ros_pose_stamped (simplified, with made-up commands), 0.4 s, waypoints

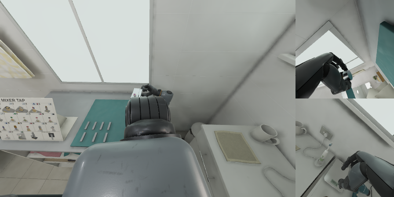R 559 -137 291, 0 0 -100, 100 -9 0, 15, tips 17 25 123, 25 68 125, 6 44 75, -13 40 66. L 49 666 152, -97 -24 1, 23 -95 -19, 14, tips 17 -24 123, 25 -65 125, 6 -44 70, -13 -41 62. Base. Head 85 46. Camera 58 81 683, 6 69 -72, 100 -9 0
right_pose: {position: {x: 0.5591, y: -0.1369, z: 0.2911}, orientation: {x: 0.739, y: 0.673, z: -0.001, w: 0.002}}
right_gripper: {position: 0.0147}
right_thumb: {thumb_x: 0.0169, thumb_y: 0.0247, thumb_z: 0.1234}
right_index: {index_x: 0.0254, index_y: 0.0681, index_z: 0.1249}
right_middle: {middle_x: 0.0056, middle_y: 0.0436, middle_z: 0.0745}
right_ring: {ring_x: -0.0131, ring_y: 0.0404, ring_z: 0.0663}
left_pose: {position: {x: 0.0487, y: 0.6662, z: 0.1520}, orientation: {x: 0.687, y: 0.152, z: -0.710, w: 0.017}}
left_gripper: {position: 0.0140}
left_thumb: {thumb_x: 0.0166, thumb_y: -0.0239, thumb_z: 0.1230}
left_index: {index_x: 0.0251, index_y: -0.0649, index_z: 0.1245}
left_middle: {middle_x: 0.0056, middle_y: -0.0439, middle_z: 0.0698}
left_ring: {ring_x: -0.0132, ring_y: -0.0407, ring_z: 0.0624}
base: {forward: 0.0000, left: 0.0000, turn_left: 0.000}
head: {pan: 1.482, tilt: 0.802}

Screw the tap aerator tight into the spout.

right_pose: {position: {x: 0.5590, y: -0.1372, z: 0.2909}, orientation: {x: 0.739, y: 0.673, z: -0.001, w: 0.002}}
right_gripper: {position: 0.0148}
right_thumb: {thumb_x: 0.0171, thumb_y: 0.0245, thumb_z: 0.1233}
right_index: {index_x: 0.0258, index_y: 0.0681, index_z: 0.1248}
right_middle: {middle_x: 0.0056, middle_y: 0.0436, middle_z: 0.0746}
right_ring: {ring_x: -0.0134, ring_y: 0.0412, ring_z: 0.0655}
left_pose: {position: {x: 0.0494, y: 0.6672, z: 0.1519}, orientation: {x: 0.657, y: 0.261, z: -0.694, w: 0.134}}
left_gripper: {position: 0.0000}
left_thumb: {thumb_x: 0.0185, thumb_y: -0.0369, thumb_z: 0.1210}
left_index: {index_x: 0.0244, index_y: -0.0534, index_z: 0.1210}
left_middle: {middle_x: 0.0056, middle_y: -0.0439, middle_z: 0.0655}
left_ring: {ring_x: -0.0133, ring_y: -0.0412, ring_z: 0.0580}
base: {forward: -0.0001, left: 0.0000, turn_left: 0.000}
